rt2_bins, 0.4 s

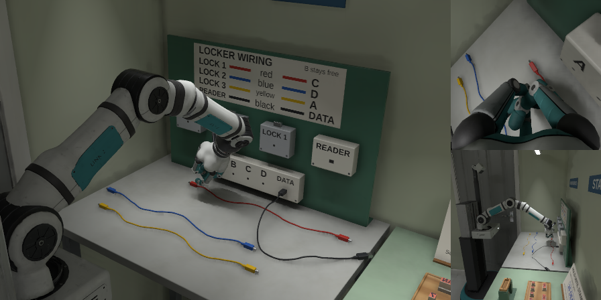R 765 109 69, 15 66 -74, -6 -74 -67, 32, tips 0 19 123, -21 7 81, 16 21 147, -15 21 146, 12 13 101. Base. Camera -394 -711 788, 77 48 -41, 53 -85 1

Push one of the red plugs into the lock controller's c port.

0 143 148 113 128 131 126 195 128 129 126 128 128 128 128 128 128 128 128 128 128 128 128 128 128 128
